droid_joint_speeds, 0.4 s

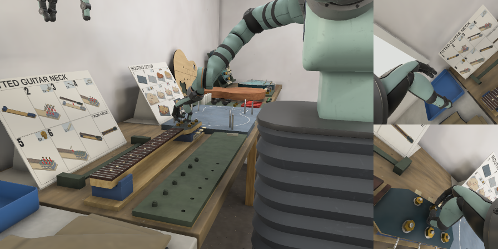R joints 70 64 -108 99 42 -54 122, 485 -327 47, 0 0 -100, 95 -30 0, 6, tips 14 26 90, 15 53 92, 6 37 62. L joints 77 75 -54 110 101 -94 82, 501 254 390, 0 0 -100, -100 0 0, 70, tips 12 2 105, 18 -80 105, 3 -81 105. Torso joints 386. Base. Camera 77 774 329, 32 -92 -24, -94 -33 0

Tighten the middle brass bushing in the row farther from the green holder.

[0.13, 0.12, -0.30, -0.26, -0.62, 1.53, -1.36, 0.92, 0.003, 0.000, 0.000, 0.000, 0.000, 0.000, 0.000, 0.000, 0.000, 0.00, 0.00, 0.00, 0.00, 0.00, 0.00, 0.00, 0.13, 0.000, 0.000, 0.000, 0.000, 0.000, 0.000, 0.000, 0.000, 0.000, 0.000, 0.000, 0.000, 0.000]
